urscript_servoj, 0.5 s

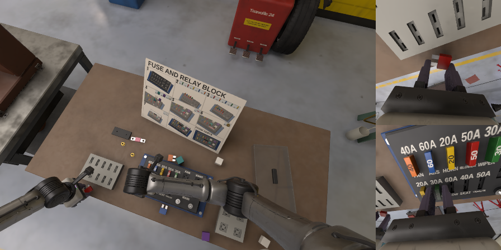R joints 19 -5 -69 91 16 -102 102, 281 134 915, 1 0 -100, -50 -87 0, 19. L joints 47 70 -102 105 54 -46 -10, 307 416 871, 0 -1 -100, -88 -48 0, 33. Torso joints 537. Base. Head -11 69. Camera 215 -11 1660, 36 -7 -93, -20 -98 0
servoj([0.3381, -0.0865, -1.2125, 1.5908, 0.2875, -1.7814, 1.7820]) # right
rq_move(204) # right
servoj([0.8155, 1.2250, -1.7756, 1.8333, 0.9471, -0.7948, -0.1773]) # left
rq_move(166) # left
set_torso([0.537])
set_base([0.000, 0.000, 0.0000])
set_head([-0.1967, 1.1995])

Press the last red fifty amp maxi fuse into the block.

servoj([0.3750, -0.0065, -1.1480, 1.7707, 0.4437, -1.6504, 1.6093]) # right
servoj([0.8222, 1.2666, -1.6838, 2.0504, 1.2406, -0.6792, 0.2172]) # left
rq_move(255) # left
set_head([-0.1983, 1.1990])
